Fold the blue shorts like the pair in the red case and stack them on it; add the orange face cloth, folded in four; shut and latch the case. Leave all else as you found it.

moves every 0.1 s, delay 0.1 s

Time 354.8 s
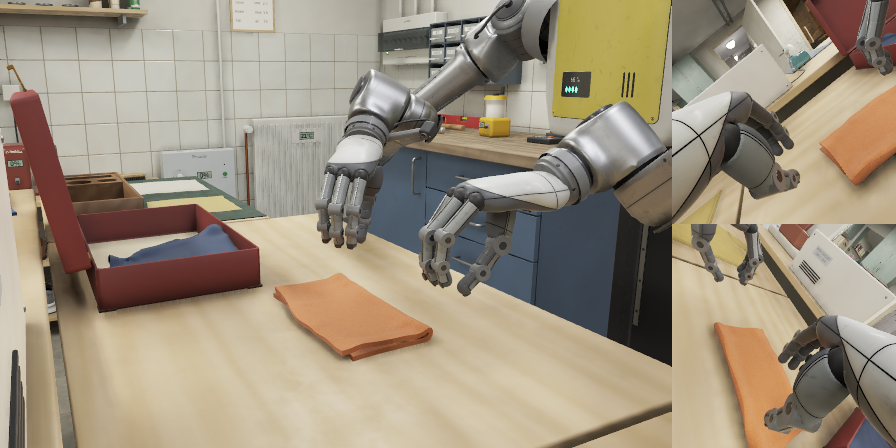C513 R507554459492598485469483407062t512511634i525590635m507590635r489591631e517535575 L532553410460591488587542526026t515470634i525428635m506428635r489428632e602478351

R499497493504488498500 L504495486
R499497493504488499500 L503495486499501498500
R499497493504488499500 L503496486499502498500
R498497493505488498500 L503496486499501498500e514485496
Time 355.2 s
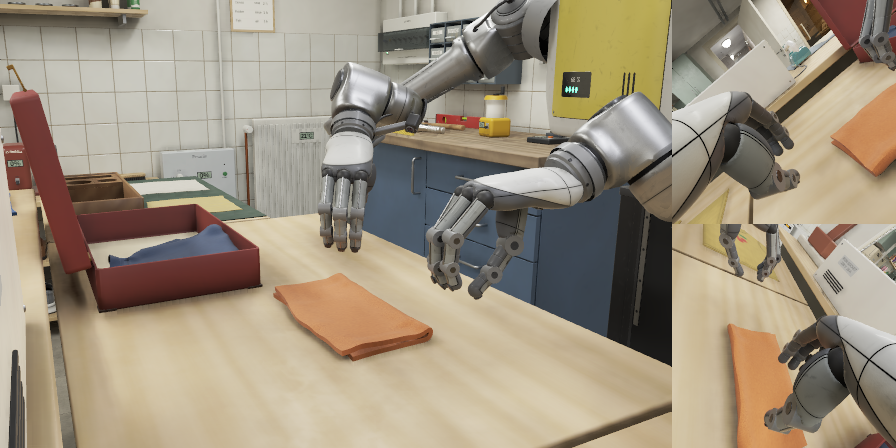C513 R506553455496599490485490402062t512511634i525590635m507590635r489591631e510526572 L534551404462592487588540524026t515470634i525428635m506428635r489428632e610473349

R498497493505488498500 L504496485499501498500e514486498
R498497493504488499500 L503495486e515487497
R499498493504488499500 L503495486499501499500e514488498
R499500493503489499500 L503495486499501498500
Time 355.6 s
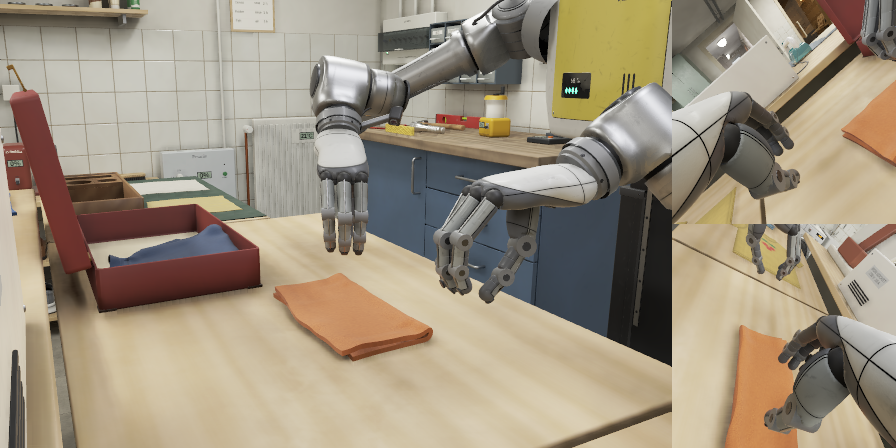C513 R505552452499600497504497400062t512511634i525590635m507590635r489591631e504518566 L535550397464592487590538523026t515470634i525428635m506428635r489428632e617467348

R499503493502488499500 L503496486499501498500
R499505492501487500500 L504496486499501498500
R499508492501487500500 L504496486499501498500
R498509492500488500500 L503495486499501498500
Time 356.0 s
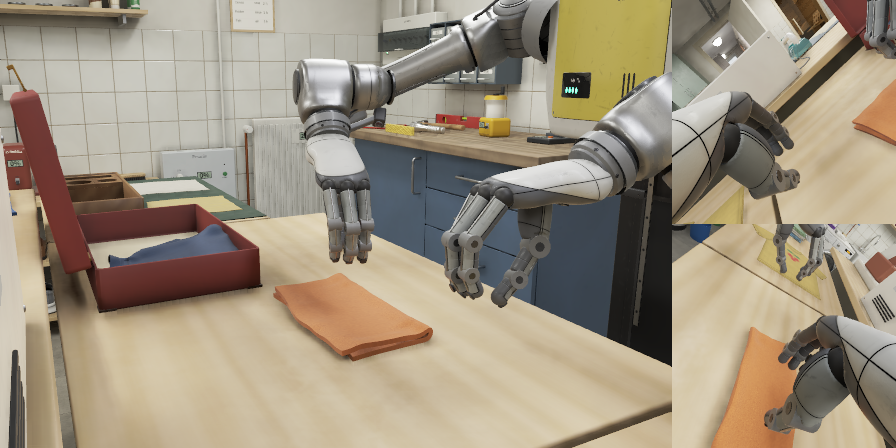C513 R505554448500600500523500403062t512511634i525590635m507590635r489591631e501513561 L536549390467593486591536520026t515470634i525428635m506428635r489428632e624463347

R498510492500488500500 L503495486499501499500
R499509493500489500500 L503496488499501499500
R499507495500490500500 L503497490499501498500
R500505496499493500500 L502497493
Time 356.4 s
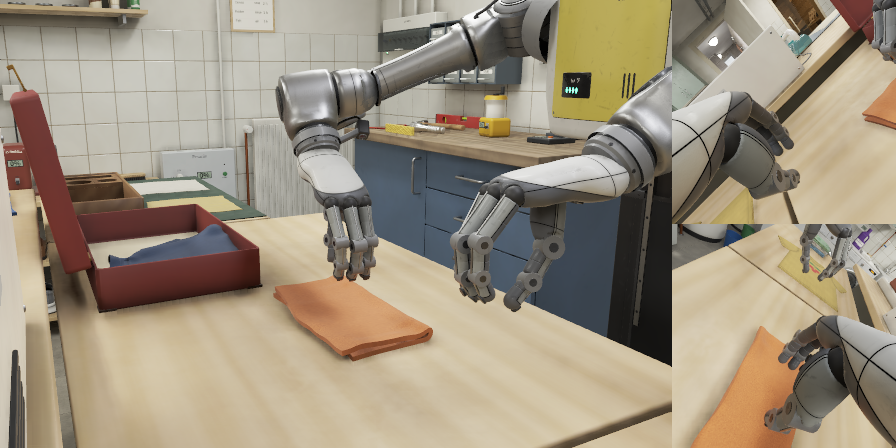C513 R504559445500600501539501408062t512511634i525590635m507590635r489591631e500511554 L538547384469594485592534519026t515470634i525428635m506428635r489428632e630460347

R500503498499495500500 L501497496
R500502500 L501498498
hold
R501499501
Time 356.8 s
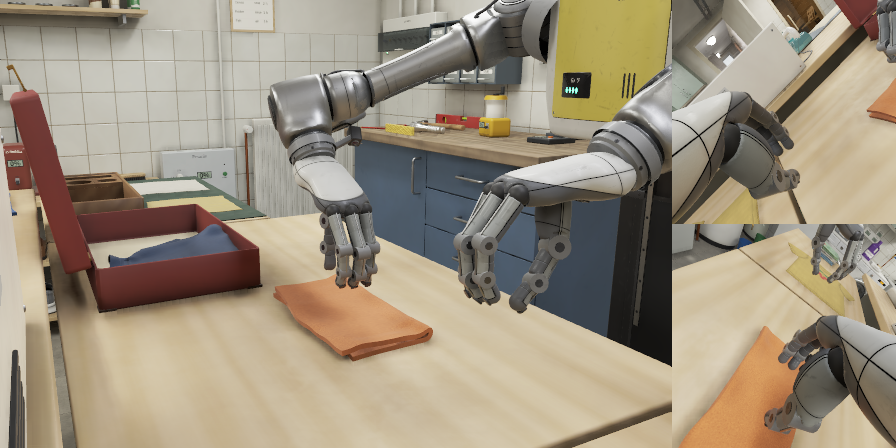C513 R504561444501600500545500411062t512511634i525590635m507590635r489591631e500512552 L538547382470594485593533518026t515470634i525428635m506428635r489428632e633458347

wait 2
R500503501
R500508501
R500513501
R500516501
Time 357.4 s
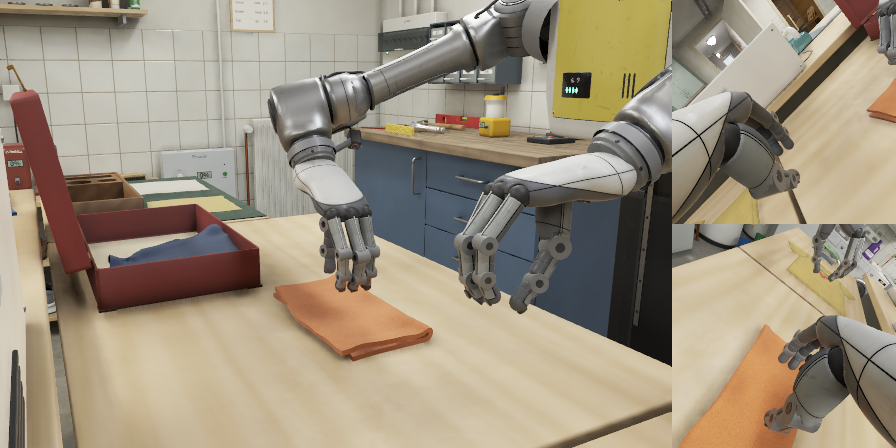C513 R504562443500600500545500411062t512511634i525590635m507590635r489591631e500513552 L538547382470594485593533518026t515470634i525428635m506428635r489428632e633459347

R500517502
R500516502
R500515501500500501500
R500515501
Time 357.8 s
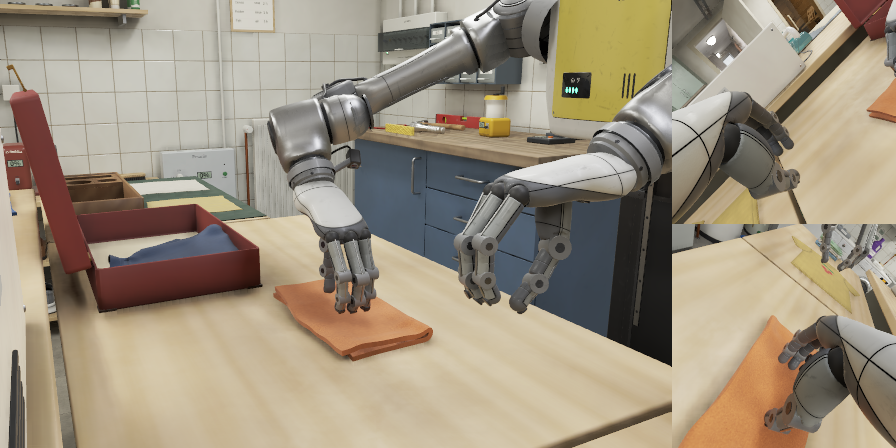C513 R503570444501600500545500411062t512511634i525590635m507590635r489591631e502516551 L538547382470594485593533518026t515470634i525428635m506428635r489428632e633459347

R500513501
R500510502
R500507502t500501500m500501501
R499505502i500502500m500502501
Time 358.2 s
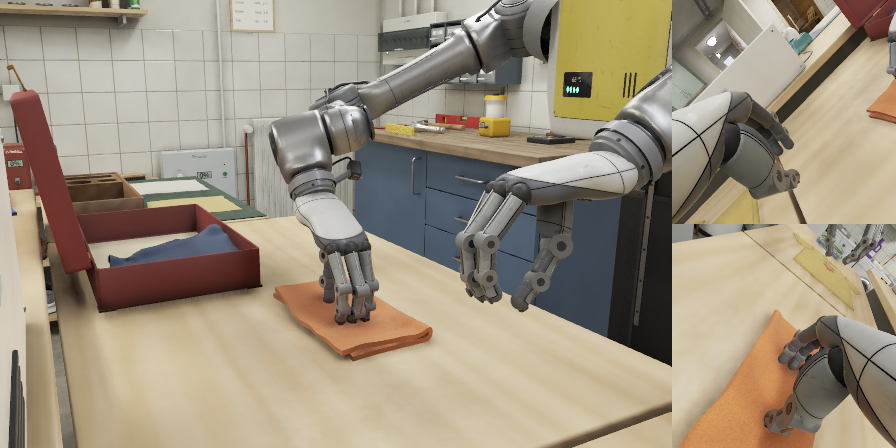C513 R503573443500600499545500411062t512511634i525589635m507589635r489591631e503518551 L538547382469594485593533518026t515470634i525428635m506428635r489428632e632459347

R500504502t500502500 L499499500
R500503502
hold
R500502501m499502501
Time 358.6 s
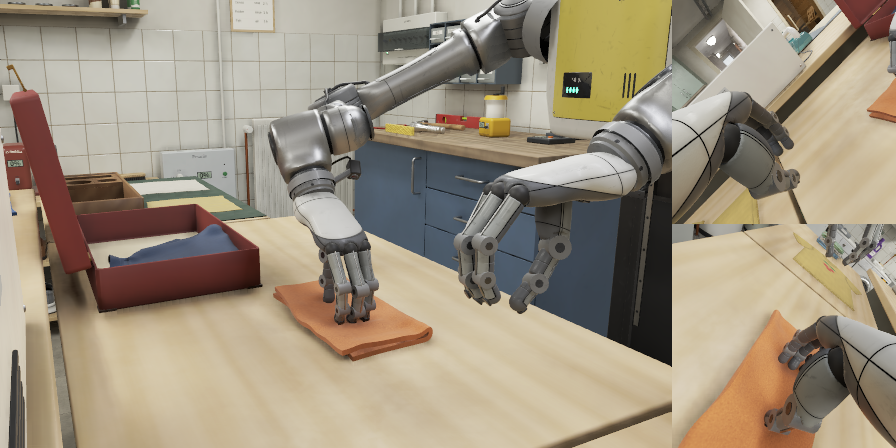C513 R503573443500600500545500411062t512511634i525590635m507590635r489591631e503518551 L538547382470594485593533518026t515470634i525428635m506428635r489428632e633459347

hold
hold
Ri500501501
hold
Rm500502501
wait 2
Rt501504500i500498500m500497501r500497500
Rt501505500i500497499m500495500r500495500
Rm500495500r500495500
Rt501504500i500495500m500494500r500495500
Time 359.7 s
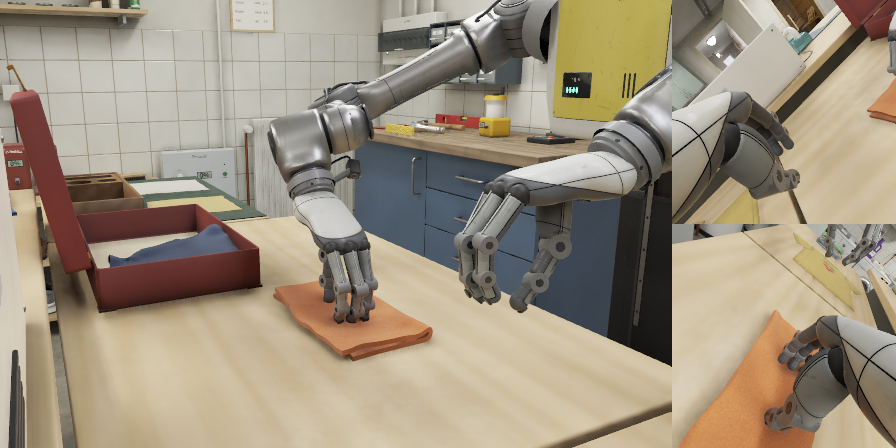C513 R503572443500600500545500411059t513514634i525589636m507588636r489588631e503518551 L538547382469594485593533518026t515470634i525428635m506428635r489428632e633458347

Rt501504500i500495500m500495500r500495500
Rt501504500i500495500m500495500r500495500
Rt501504500i500495500m500495500r500495500
Rt501504500i500495500m500495500r500495500
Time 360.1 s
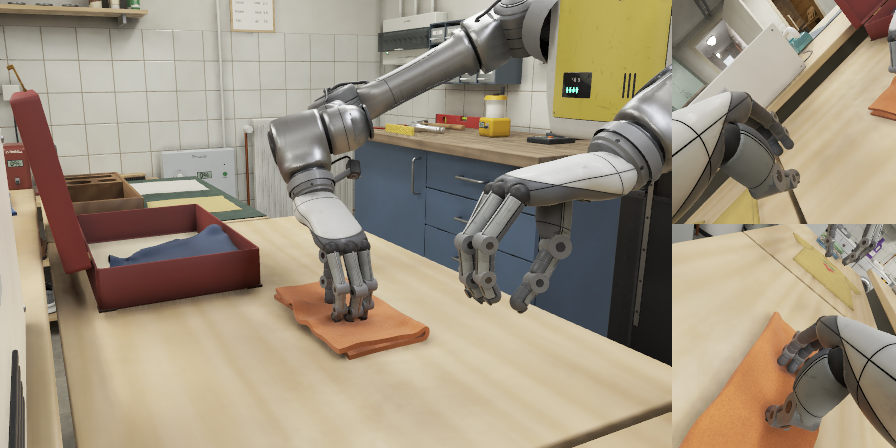C513 R503572443500600500545500411052t513516634i525584635m507583635r489582632e503518551 L538547382470594485593533518026t515470634i525428635m506428635r489428632e633458347

R501503503t501505500i500495500m500495500r500495500
Ri500495500m500495500r500495500
Rt501505500i500495500m500495500r500494500
Rt501505500i500495500m500495500r500494500
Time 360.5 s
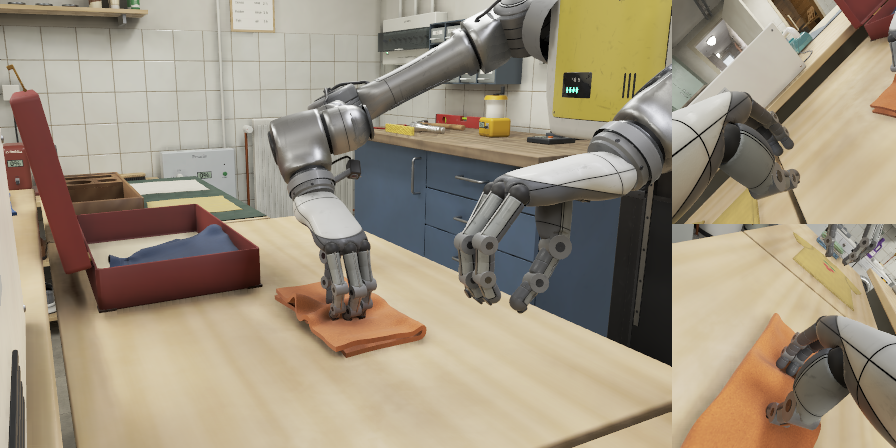C513 R503573443500600500545500411045t513519634i525580635m507579635r489577632e503518551 L538547382469594485593533518026t515470634i525428635m506428635r489428632e633458347

Rt501505500i500495500m500495500r500494500
Rt501505500i500495500m500496500r500494500
Rt501506500i500495500m500496500r500494500
R500502502t501506500i500495500m500496500r500494500
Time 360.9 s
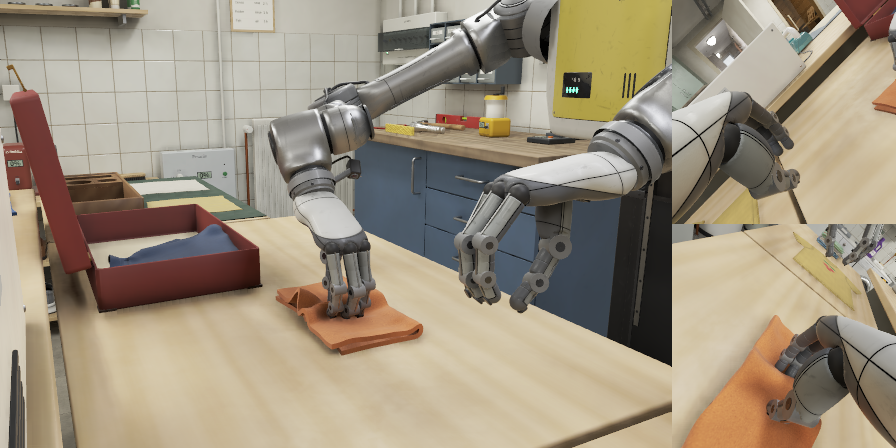C513 R503572443500600500545500411035t514522634i525574635m507573635r489568632e503518551 L538547382469594485593533518026t515470634i525428635m506428635r489428632e633458347

Rt501506500i500495500m500496501r500494500
R501503502t501506500i500495500m500496501r500494499
R501503502t501507500i500494500m500495500r500493499
Rt501507500i500494500m500495500r500494500
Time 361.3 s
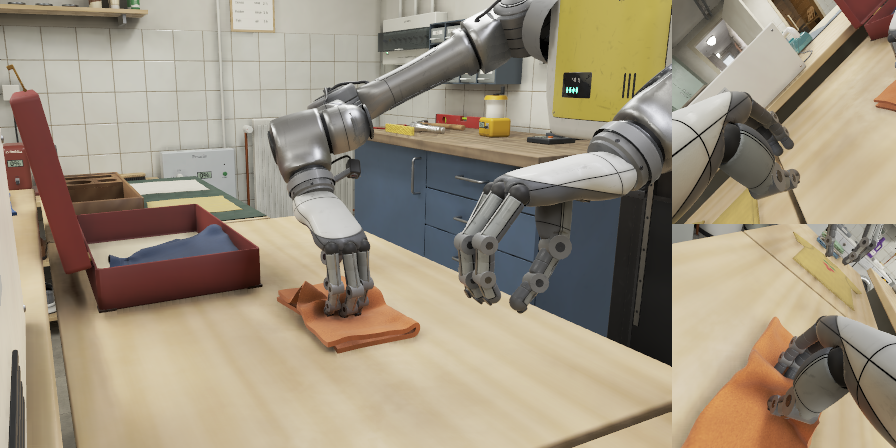C513 R503572443500600500545500411025t515527635i525569636m507568635r489561632e503518551 L538547382470594485593533518026t515470634i525428635m506428635r489428632e633458347

Rt501507500i500494500m500495500r500495500
Rt501508499i500493499m500495500r500494500
R501502502t501504499i500493499m500494500
Ri500493500m500494500
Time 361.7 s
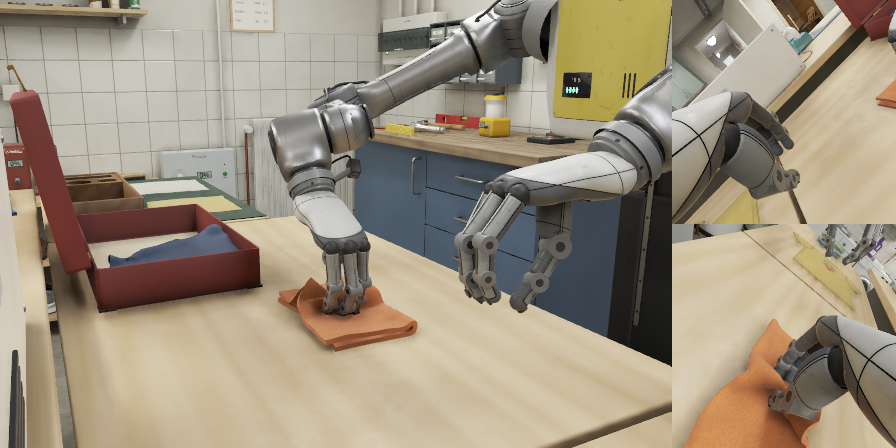C513 R503572443500600500545500411015t515531635i525563636m507562636r489555632e503518551 L538547382469594485593533518026t515470634i525428635m506428635r489428632e633458347

Ri500494500m500494500
R500503502i500493499m499493499
Ri500493498m499493499
Rt502513497i499494498m499496498
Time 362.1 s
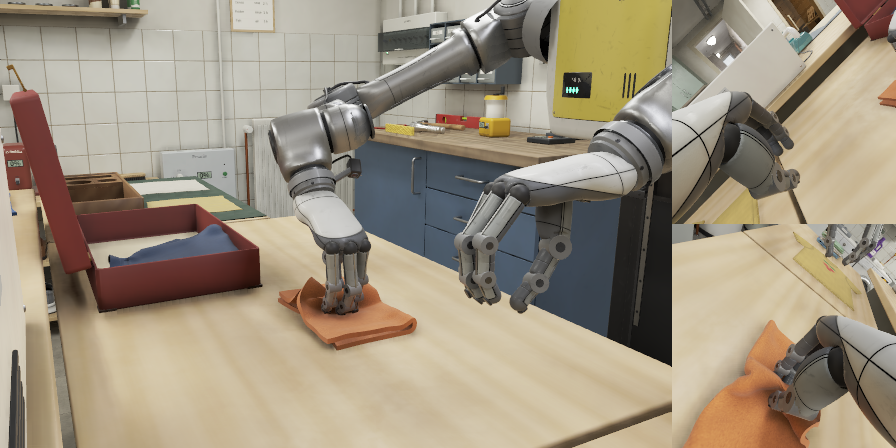C513 R503572443500600500545500411011t515530635i525556636m507557636r489552632e503518551 L538547382469594485593533518026t515470634i525428635m506428635r489428632e633458347

Rt503528491i496487494m500493495
R500502503t505541483i494480490m499489493
Rt506543480i494478489m499488493
R501502502t505542480
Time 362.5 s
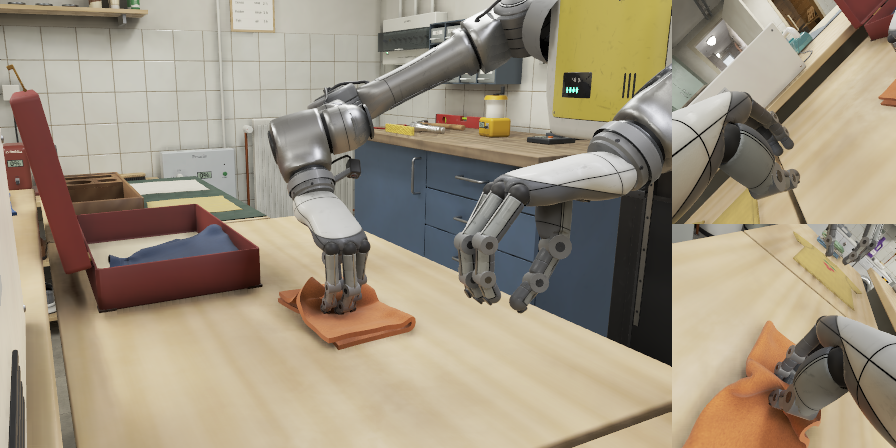C513 R503572443500600500545500411006t516533635i525554635m507556635r489552632e503518551 L538547382470594485593533518026t515470634i525428635m506428635r489428632e633458347

R501503501t505541480m500487493
Rt505541481i494478489
R501502502t506542481m498486494
Rt506543480
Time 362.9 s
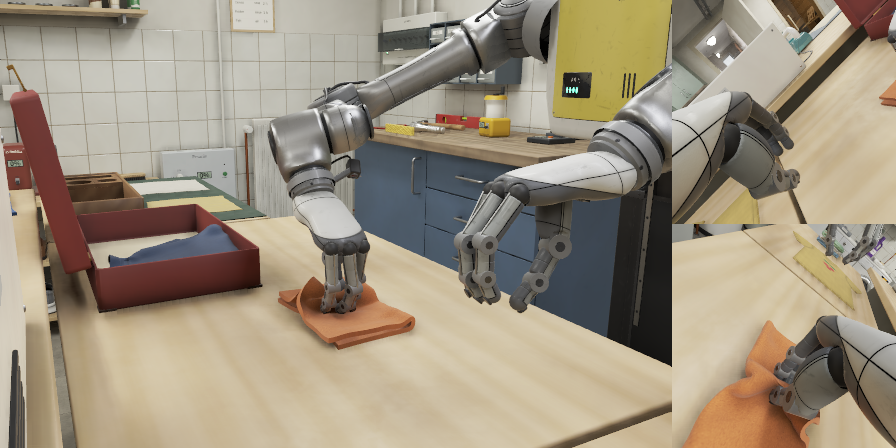C513 R503572443500600500545500411004t516534634i525553635m509556635r489552632e503518551 L538547382469594485593533518026t515470634i525428635m506428635r489428632e633458347

Rt506543480i494477488m496486494
R501503502t506544480m496486493
Rt506544480
Rt506544480m498485493
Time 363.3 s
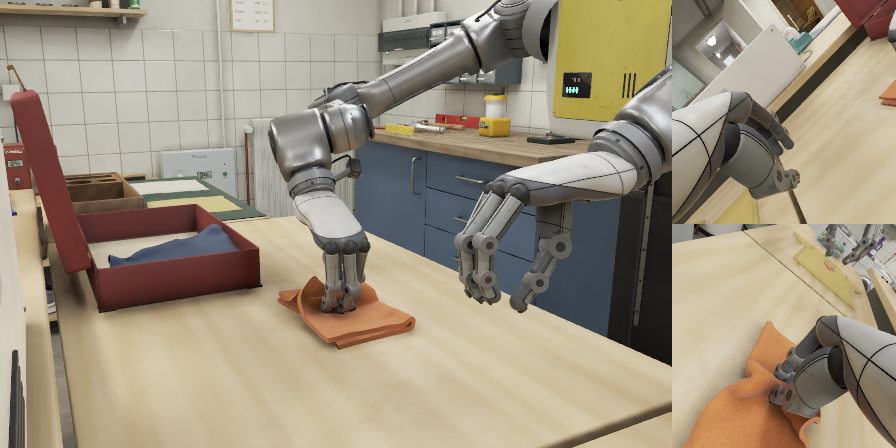C513 R503572443500600500545500411003t516534635i525553635m507555636r489552632e503518551 L538547382469594485593533518026t515470634i525428635m506428635r489428632e633458347

Rt506544479
Rt506544479
Rt506544479
R501502502t506544479
Rt506544479
R501503501t506544479
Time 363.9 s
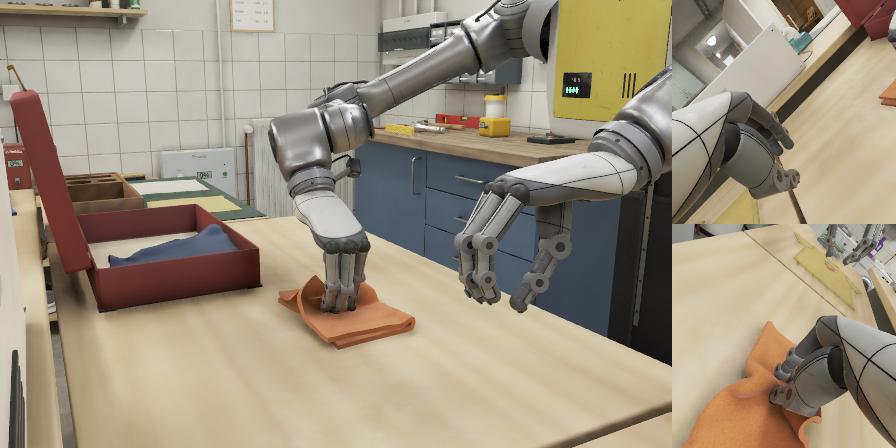C513 R503572443500600500545501411003t516534635i525553635m503553636r489551631e503517551 L538547382469594485593533518026t515470634i525428635m506428635r489428632e633458347

Rt506544479
Rt506544479
Rt506544479
Rt506544479
Rt506544479
Rt506544479
Rt506544479
Rt506544479
Rt506544479
Rt506544479
Rt506544479
R500498501t506544479
R500496502t506544479
R501492502t506544479
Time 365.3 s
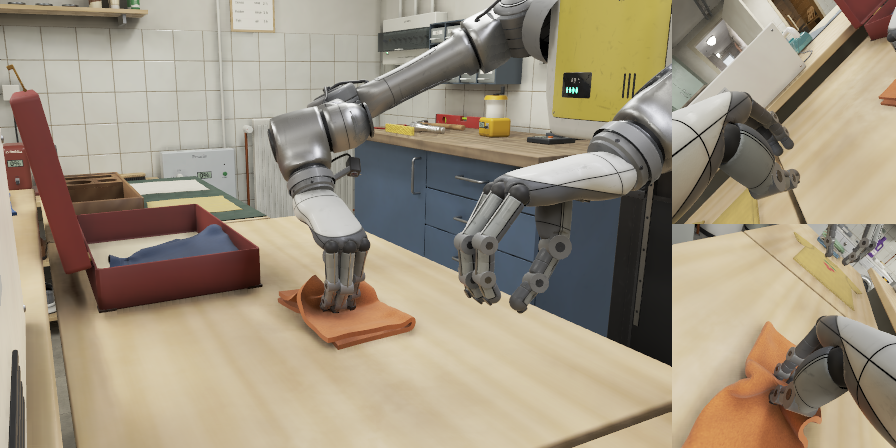C513 R503572443500600501545501411002t516535635i525553635m503553636r489551631e502517551 L538547382470594485593533518026t515470634i525428635m506428635r489428632e633458347

R501485503499501500500t506544479
R500480503t506544479
R500478503500501500500t506543479
R500477502t506543479
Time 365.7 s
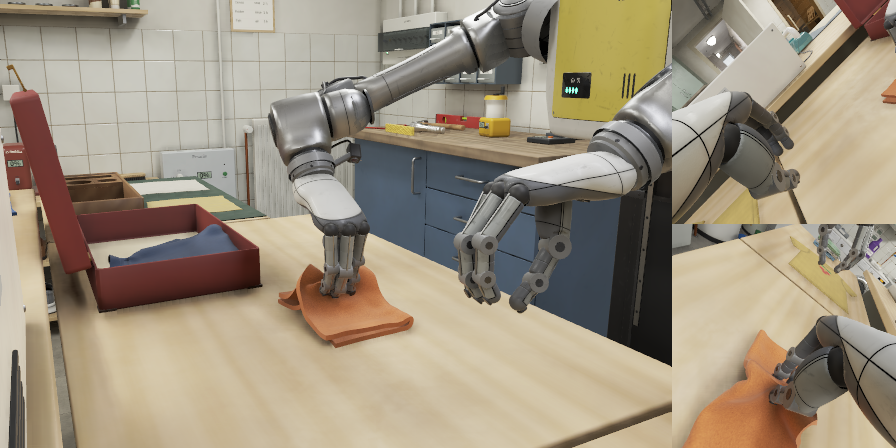C513 R503566444500600500544500410002t516535635i525553635m503553636r489551631e501515552 L538547382469594485593533518026t515470634i525428635m506428635r489428632e633458347

R500477502500501499500t506543479
R500478502t506543479
R499477502500501500500t506543479
R499477503500501500500t506543479
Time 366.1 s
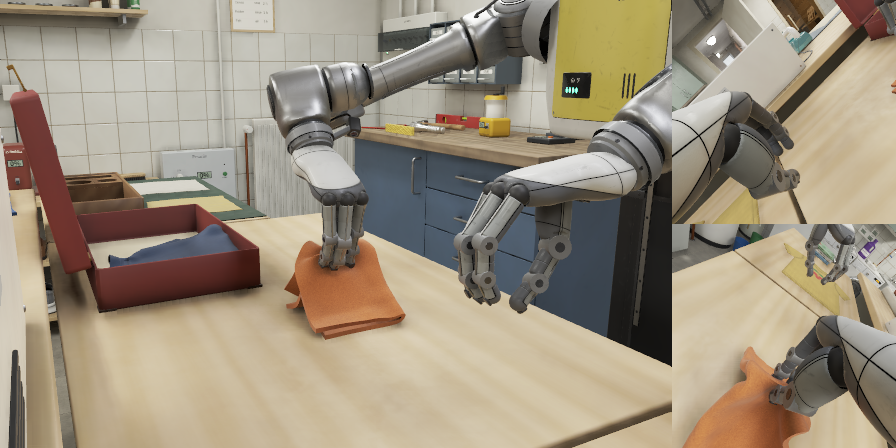C513 R503556444500600500543500410002t516535635i525553635m503553636r489551631e499511553 L538547382470594485593533518026t515470634i525428635m506428635r489428632e633458347

R500479504500501500500t506543479
R499480504499503500500t506543479
R498481504499507502500t506543479
R497482505498509503500t506543479
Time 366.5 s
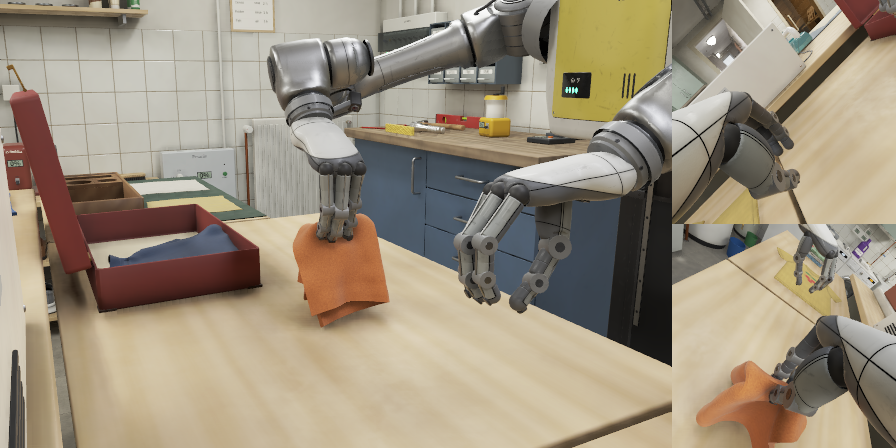C513 R502547445500600499540499408002t516535635i525553635m503553636r489551631e498506554 L538547382470594485593533518026t515470634i525428635m506428635r489428632e633458347

R497483506498509503500t506543479
R496485507498509503500t506543479
R496485506498510503500t506543479i493477488
R496486507498510503500t506543479
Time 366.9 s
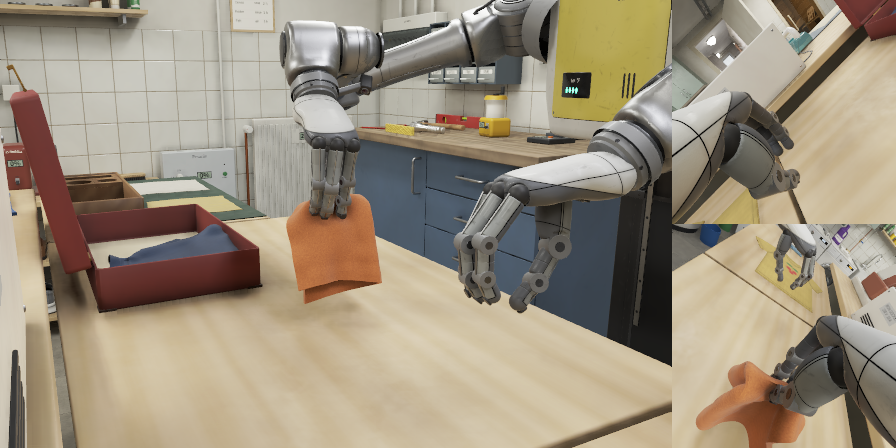C513 R500540447495600497526498404002t516535635i525553635m503553636r489551631e497504559 L538547382470594485593533518026t515470634i525428635m506428635r489428632e633458347

R496487507498510503500t506543479
R495489508497510503500t506543479
R494491508497509502500t506543479
R493493509497509502500t506543479
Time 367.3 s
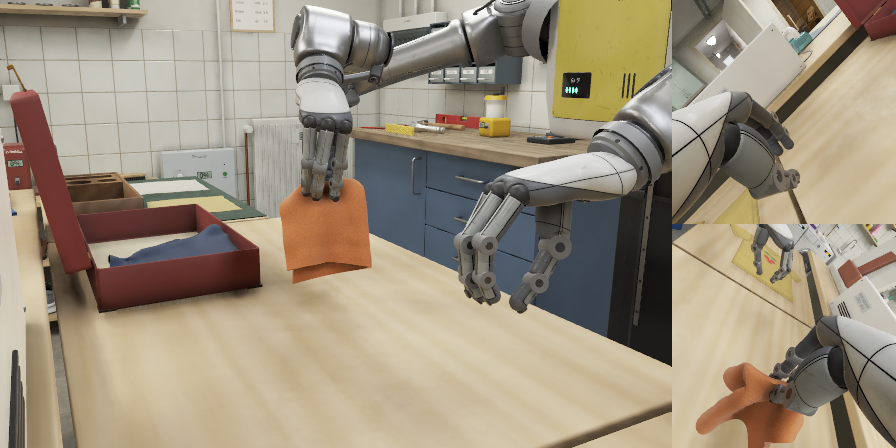C513 R497535450490599494512495401001t516536635i526553635m503553636r489551631e498504563 L538547382470594485593533518026t515470634i525428635m506428635r489428632e633458347

R493494509497510503500t506543479
R493495509497510503500t506543479
R493495510497509502500t506543479
R492495510497509502500t506542479
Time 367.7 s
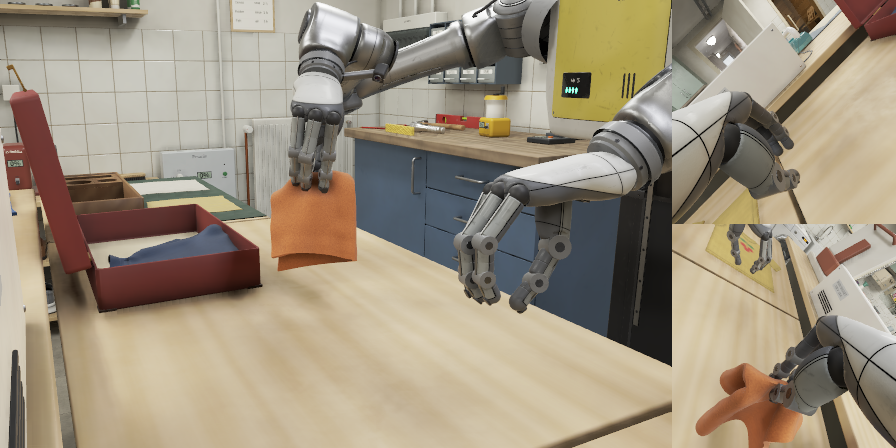C513 R494533453486599491498491400000t516536635i526553635m503553636r489550631e499506568 L538547382470594485593533518026t515470634i525428635m506428635r489428632e633458347

R492496509497510503500t506542479
R493496508497509503500t506542479
R494495508497508502500t506542479
R496496507498507502500t506542479
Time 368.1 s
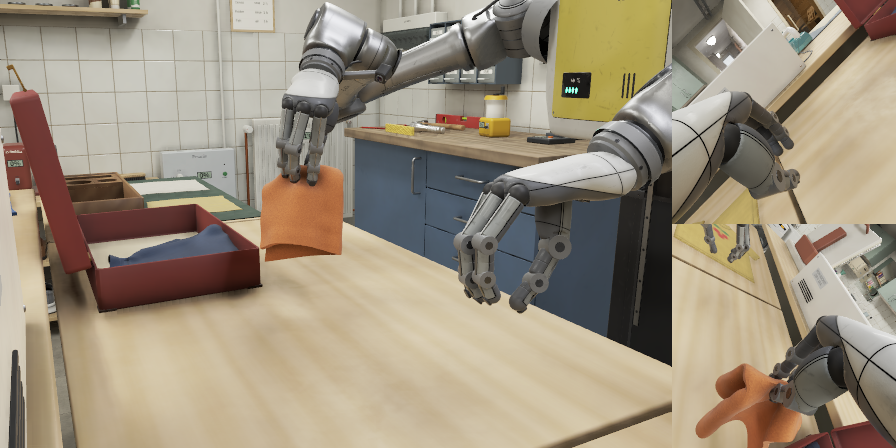C513 R490531457481598489485486402000t516537635i526553635m503553636r489550631e501509571 L538547382470594485593533518026t515470634i525428635m506428635r489428632e633458347

R497497505499505502500t506542479
R498499503499503501500t506542479
Rt506542479
Rt506542479
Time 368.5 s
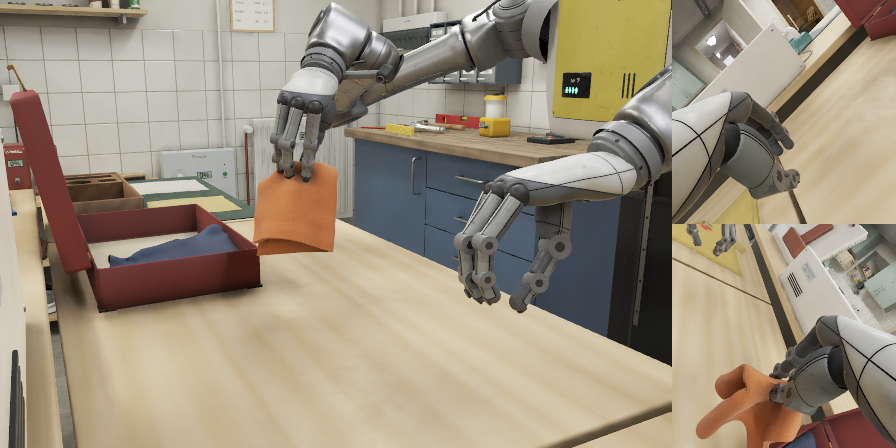C513 R488530458479597488479484404000t516537635i526553635m503553636r489550631e502511573 L538547382470594485593533518026t515470634i525428635m506428635r489428632e633458347

R501499502t506542479
Rt506542479
Rt506542479
Rt506542479
Rt506542479
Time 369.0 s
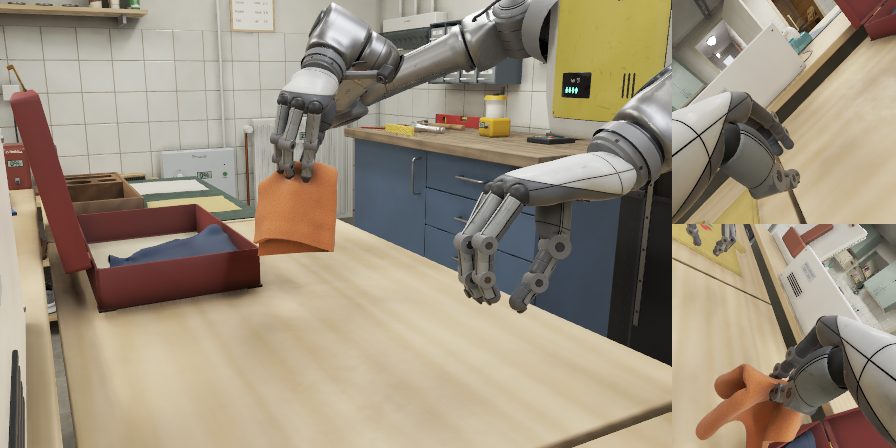C513 R488530458478597488479484404000t516537635i526553635m503553636r489550631e502511573 L538547382470594485593533518026t515470634i525428635m506428635r489428632e633458347

Rt506542479
Rt506542479
Rt506542479
Rt506542479
Rt506542479
R499498503500501500500t506542479
R496496506499503500500t506542479
R493494510498505501500t506542479
R490493513497507502500t506542479
R487491516497509502500t506542479
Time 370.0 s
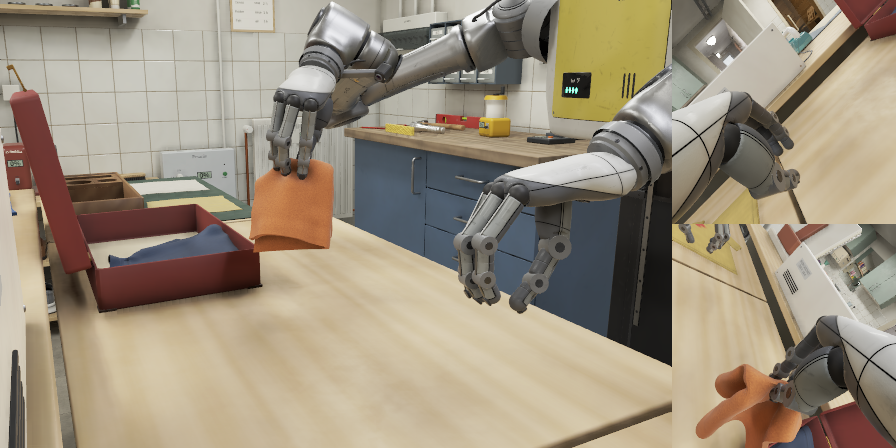C513 R487529460478597488476483404000t516537635i526553635m503553636r489550631e503511575 L538547382470594485593533518026t515470634i525428635m506428635r489428632e633458347

R486490517497510501500t506542479
R485490518496510502500t506541479
R485490518496510502500t506541479
R485491519496510502500t506541479
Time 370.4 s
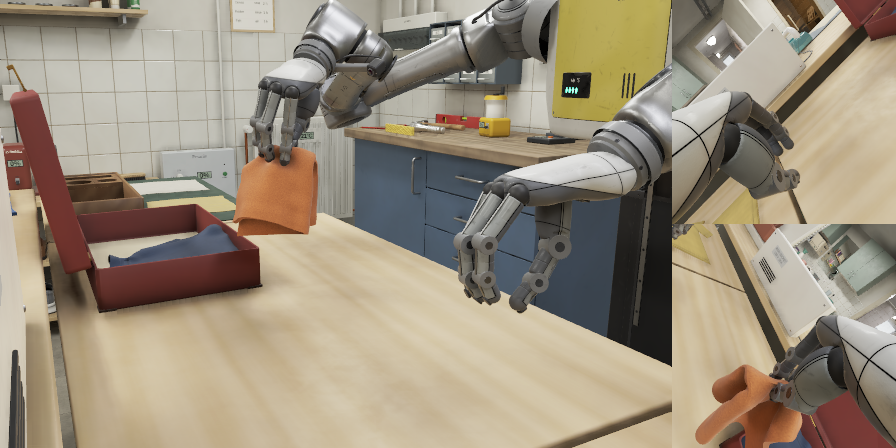C513 R480525467474595486463477410000t516538635i527553635m503552636r489550631e505511580 L538547382470594485593533518026t515470634i525428635m506428635r489428632e633458347

R484492520496510502500t506541479
R483494520496509502500t506541479
R481496521496508502500t505541479e507500516
R480498522495507503500t505541479
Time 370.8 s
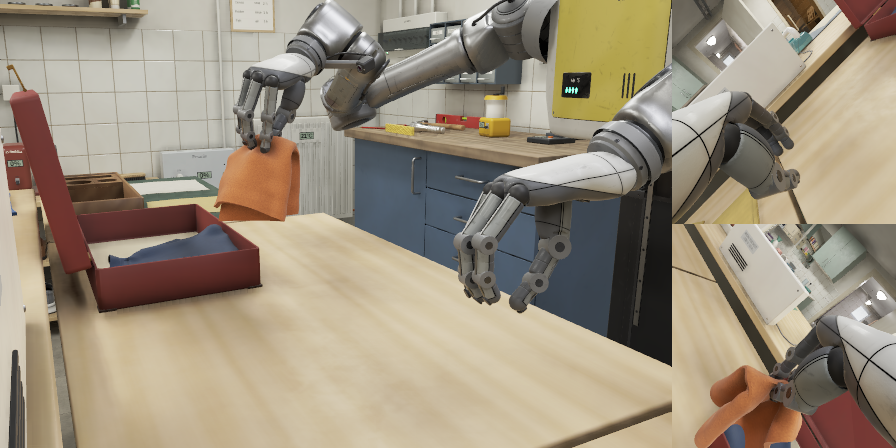C513 R473522475469594484451470418000t516538635i527553635m503552636r489550631e508513586 L538547382470594485593533518026t515470634i525428635m506428635r489428632e633458347

R480498522495507503500t505541479
R480499523495508503500t505541479
R480499523495508503500t505541479
R480499523495508503500t505541479
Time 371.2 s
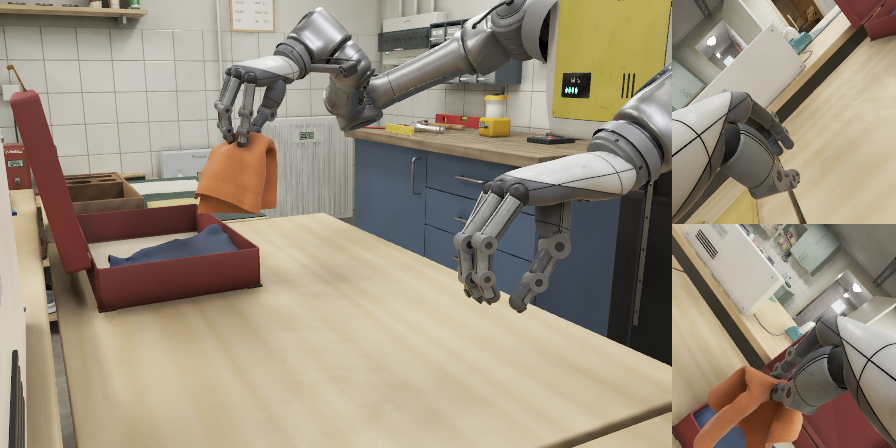C513 R463521484464591481444463426000t516538635i527553635m503552636r489550631e512514594 L538547382470594485593533518026t515470634i525428635m506428635r489428632e633458347

R480499522495507503500t505540479
R480499522495507502500t505540480
R479499522495508502500t505540480
R479499522495508503500t505540480
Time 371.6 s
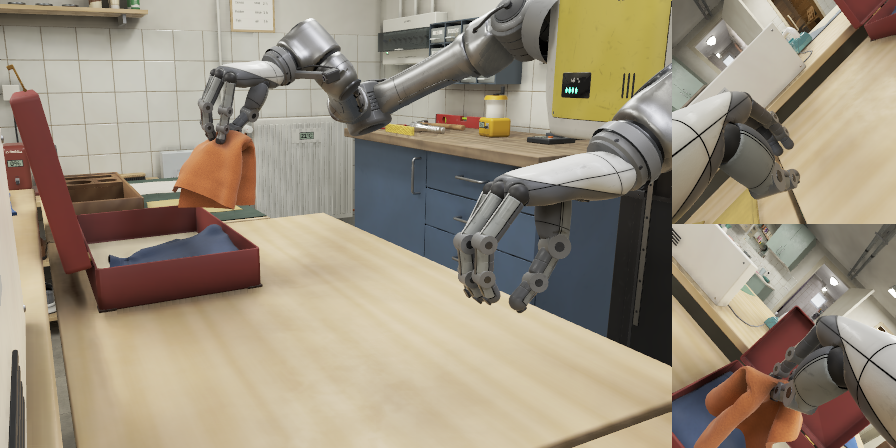C513 R455521492459589479439456434000t517539634i527553636m503552636r489550631e517517600 L538547382470594485593533518026t515470634i525428635m506428635r489428632e633458347

R479499522495508503500t505540480
R479499521495507503500t505540480
R478501520495505503500t505540480
R478502519495504503500t505540480
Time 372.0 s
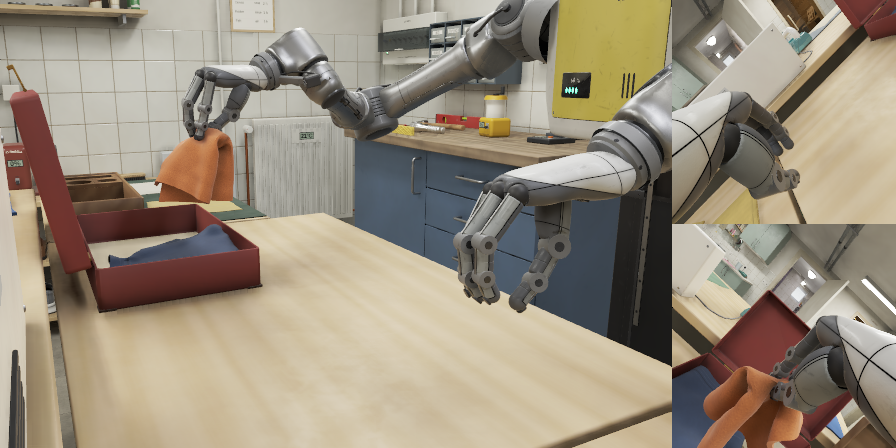C513 R444521502453585477433449446000t517539634i527554636m503552636r489550631e521520603 L538547382470594485593533518026t515470634i525428635m506428635r489428632e633458347

R477502519496504504500t505539480
R477503518496504504500t505539480
R477503518495504504500t505539480
R477503518495503504500t505539480
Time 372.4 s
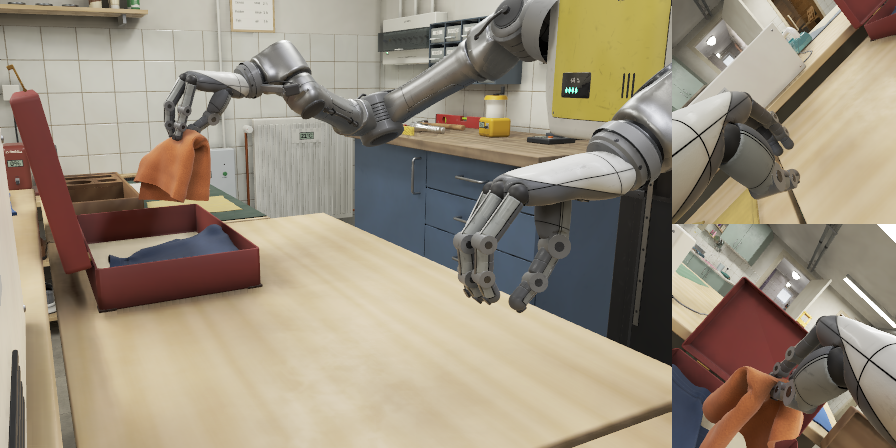C513 R433522510448582474433443453000t517539634i527554636m503552636r489550631e524523604 L538547382470594485593533518026t515470634i525428635m506428635r489428632e633458347

R477502518496503504500t505539480e502505498
R477502518496504504500t505539480
R477503518495504503500t505539480
R477505516495504503500t505539480
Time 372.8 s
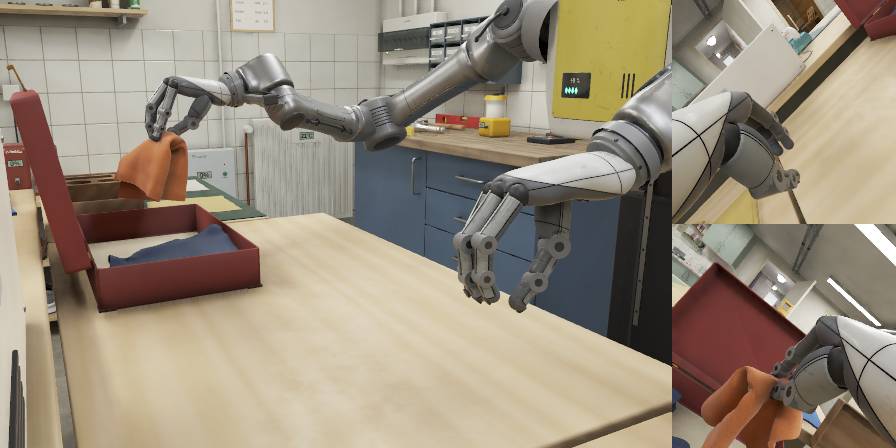C513 R422523518443577471434436460000t517540634i527554636m503552636r489550631e526526604 L538547382470594485593533518026t515470634i525428635m506428635r489428632e633459347

R478506514496504504500t505539480
R480511509496503504500t505539480
R481514504497501504500t505539480
R483517500498501504500t505539480i491476488
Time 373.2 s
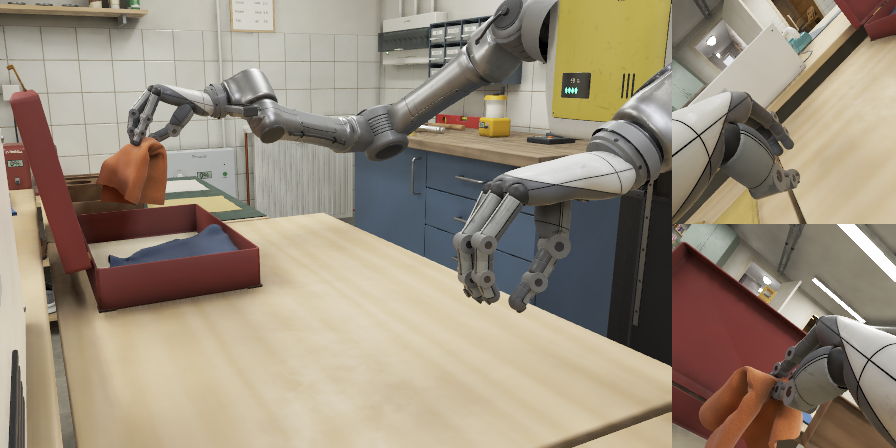C513 R412527523438572469436431467000t517540634i527554636m503552636r489550631e526531599 L538547382470594485593533518026t515470634i525428635m506428635r489428632e633458347

R486517498499501504500t505539480
R489515497499500503500t505539480
R492511498499500502500t505539480
R496506499499501502500t505539480
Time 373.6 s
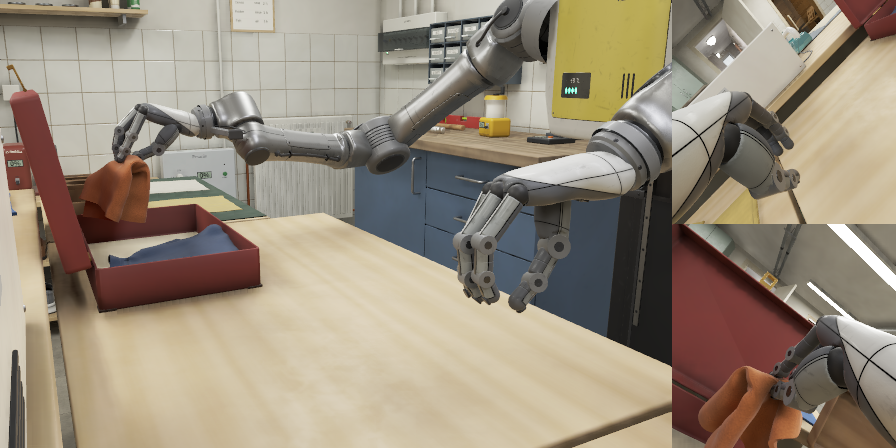C513 R405534522435569467439427469000t517540634i527555636m503552636r489550631e526537591 L538547382470594485593533518026t515470634i525428635m506428635r489428632e633458347

Rt505539480
R501500500t505539480
Rt505539480
Rt505539480
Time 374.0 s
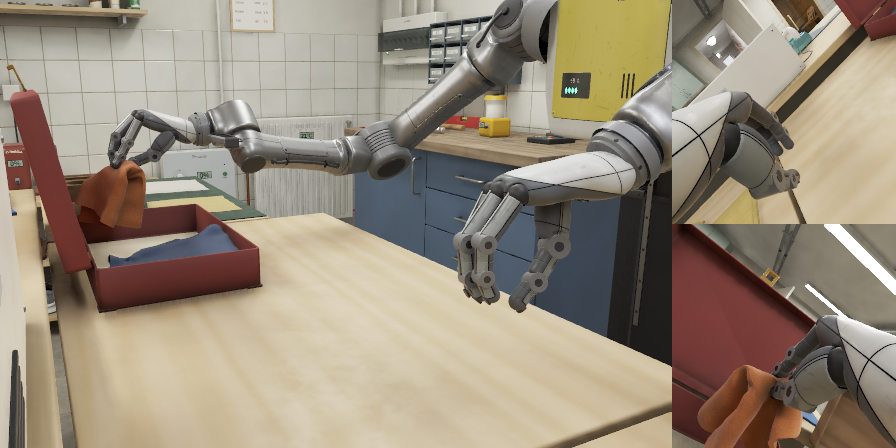C513 R404536522434567467440426470000t517540634i527555636m503552636r489550631e526539588 L538547382470594485593533518026t515470634i525428635m506428635r489428632e633458347

Rt505539480
Rt505539480
Rt505539480
Rt505539480
Rt505539480
R501499499t505539480
R500500497t505539480
R499501495499500501500t505539480
R499502493t505539480
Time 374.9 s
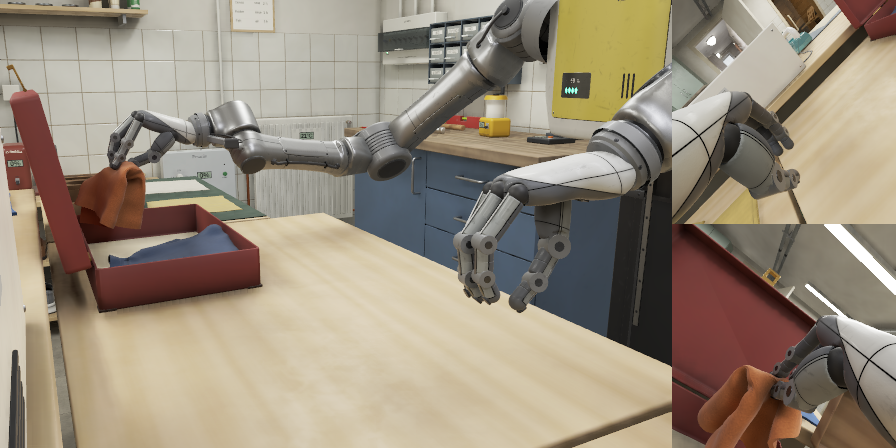C513 R403536521434567467440426470000t517540634i527555636m503552636r489550631e526539587 L538547382470594485593533518026t515470634i525428635m506428635r489428632e633458347

R499502490499500501500t505539480
R499503489499500502500t505539480
R499504489499500502500t505539480
R499504489499500502500t505538480
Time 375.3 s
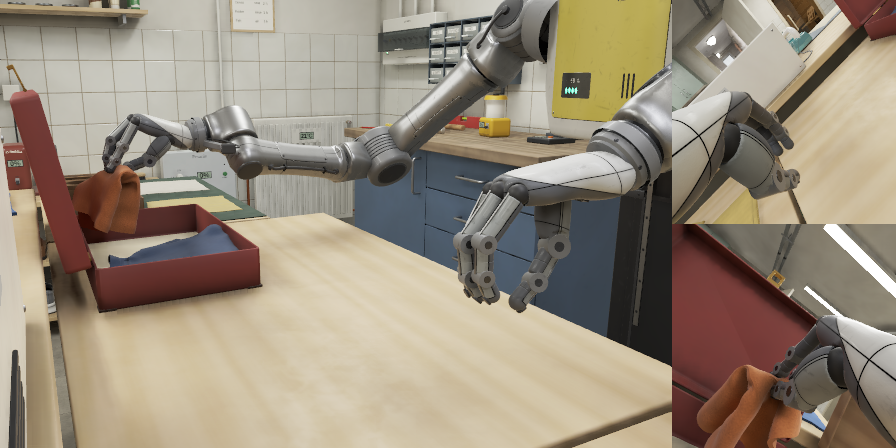C513 R402538517432565466442424471000t517540634i527555636m503552636r489550631e526542582 L538547382470594485593533518026t515470634i525428635m506428635r489428632e633458347

R498504490499500502500t505538480
R498505491t505538480
R499506492499500501500t505538480
R500508496t505538480
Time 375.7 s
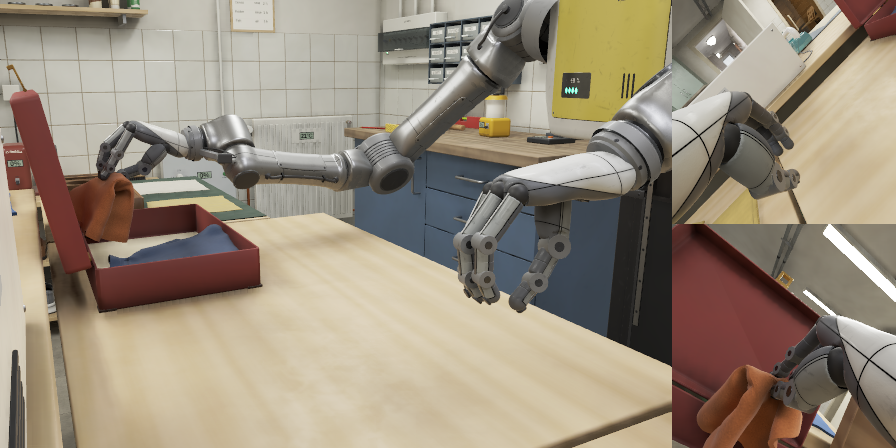C513 R401540512431564465443423471000t517540634i527555636m503552636r489550631e526544576 L538547382470594485593533518026t515470634i525428635m506428635r489428632e633458347

R501510498t505538480
R501511500t505538480
R502511501t505538480
R503509504500500499500t505538480
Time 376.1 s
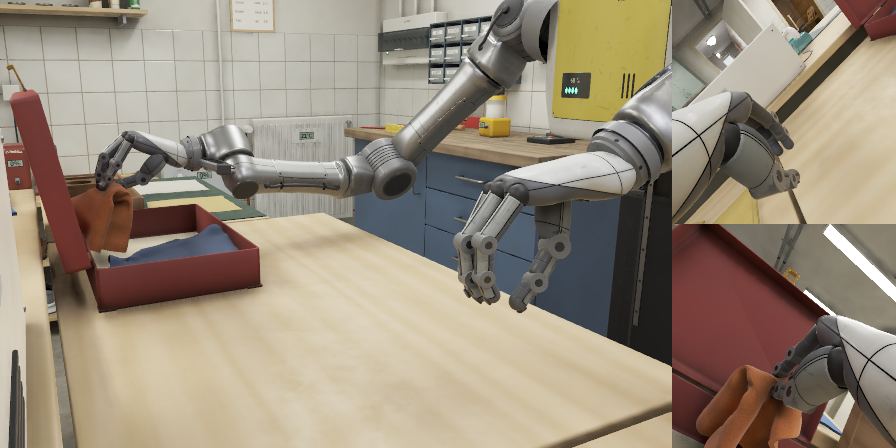C513 R401544511431563465444422472000t517540634i527555636m503552636r489550631e528547572 L538547382470594485593533518026t515470634i525428635m506428635r489428632e633458347

R505508506501500498500t505538480
R506507508501500498500t505538480
R507506509501500498500t505538480
R507505509501500497500t505539480
